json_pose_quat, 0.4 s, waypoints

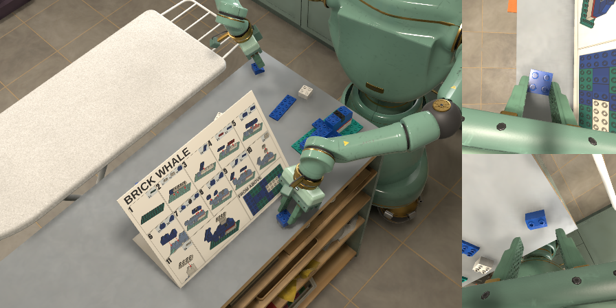R 313 -331 897, -25 18 -95, -58 -81 0, 48. L 721 9 887, 41 -17 -90, -41 -91 -1, 30. Base. Camera 1298 337 2179, -42 -36 -83, -54 84 -8
{"right": {"position": [0.313, -0.331, 0.897], "rotation": [0.048, -0.940, 0.301, 0.151], "gripper": 0.048}, "left": {"position": [0.721, 0.009, 0.887], "rotation": [0.040, 0.953, -0.204, 0.222], "gripper": 0.030}, "base": [0.000, 0.000, 0.000]}

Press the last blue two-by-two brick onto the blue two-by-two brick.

{"right": {"position": [0.313, -0.330, 0.897], "rotation": [0.047, -0.940, 0.301, 0.150]}, "left": {"position": [0.635, 0.045, 0.919], "rotation": [0.036, 0.958, -0.180, 0.218], "gripper": 0.021}}
